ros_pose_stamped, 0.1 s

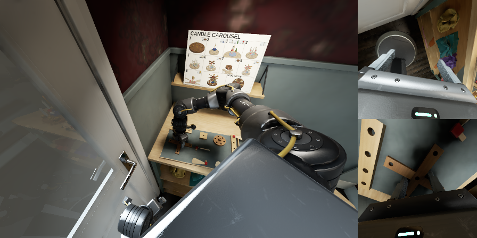R 476 -345 25, 0 0 -100, -99 14 0, 52. L 253 -18 60, 13 -22 -97, 7 -97 23, 110. Base. Head -38 47. Camera 113 -49 747, 54 -42 -73, -62 -79 0
right_pose: {position: {x: 0.4761, y: -0.3449, z: 0.0252}, orientation: {x: 0.657, y: -0.754, z: 0.001, w: 0.000}}
right_gripper: {position: 0.0522}
left_pose: {position: {x: 0.2528, y: -0.0184, z: 0.0597}, orientation: {x: 0.991, y: 0.044, z: 0.061, w: 0.114}}
left_gripper: {position: 0.1100}
base: {forward: 0.0000, left: 0.0000, turn_left: 0.000}
head: {pan: -0.664, tilt: 0.814}

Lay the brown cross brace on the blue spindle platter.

right_pose: {position: {x: 0.4763, y: -0.3449, z: 0.0285}, orientation: {x: 0.657, y: -0.754, z: 0.001, w: 0.000}}
right_gripper: {position: 0.0425}
left_pose: {position: {x: 0.2527, y: -0.0186, z: 0.0597}, orientation: {x: 0.991, y: 0.044, z: 0.061, w: 0.114}}
base: {forward: 0.0000, left: -0.0001, turn_left: 0.000}
